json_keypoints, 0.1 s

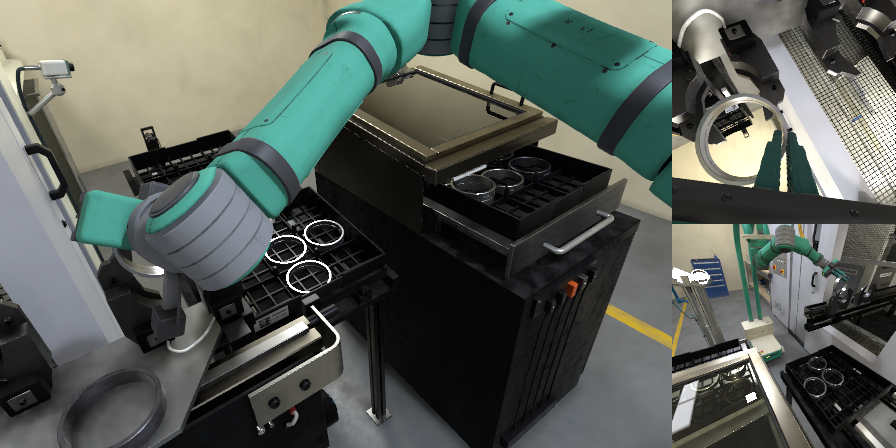R 602 424 1174, 91 24 -35, 0 82 58, 8. Camera 79 409 1429, 73 -43 -54, -55 -83 -9
{"arm": {"points": [493.7, 394.6, 1215.2, 602.4, 412.3, 1165.5, 602.5, 435.2, 1181.8]}}

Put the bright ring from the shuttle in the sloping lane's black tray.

{"arm": {"points": [489.9, 383.7, 1221.7, 598.1, 403.1, 1172.7, 598.7, 419.5, 1184.5]}}
